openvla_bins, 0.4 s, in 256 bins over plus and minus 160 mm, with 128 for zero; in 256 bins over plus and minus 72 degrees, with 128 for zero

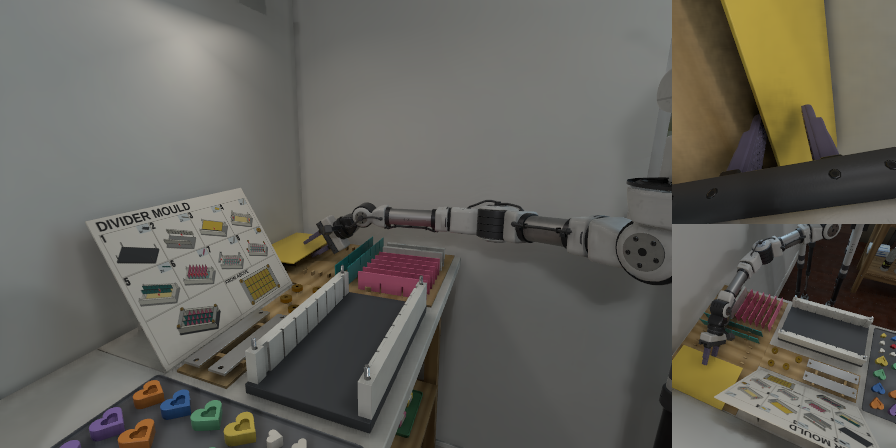R -80 77 1200, -75 47 47, -52 -86 3, 38. Base. Camera 397, -3 -97 -24

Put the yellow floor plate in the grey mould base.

126 122 127 130 129 130 81 128 128 128
